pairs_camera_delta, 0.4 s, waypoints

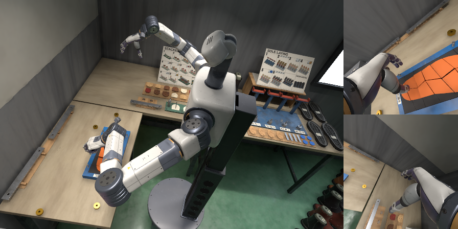R -240 -360 1258, -16 72 68, -96 -28 6, 96, tips 15 -12 123, 21 106 124, 4 106 125, -13 107 122, -28 104 102. L -391 191 1106, -18 71 69, 98 17 8, 66, tips 15 -6 124, 23 -87 125, 6 -87 125, -10 -40 66, -21 -39 59. Camera 1066, 16 -72 -68

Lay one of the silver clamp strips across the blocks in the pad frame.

R: position x=+0 y=+0 z=-1 | L: position x=-2 y=-3 z=-3 rotation rx=-0.1 ry=-0.4 rz=-0.6 grip=+1 thumb thumb_x=+0 thumb_y=+0 thumb_z=+0 index index_x=+0 index_y=+0 index_z=+0 middle middle_x=+0 middle_y=+0 middle_z=+0 ring ring_x=+0 ring_y=+0 ring_z=+0 little little_x=+0 little_y=+0 little_z=-1
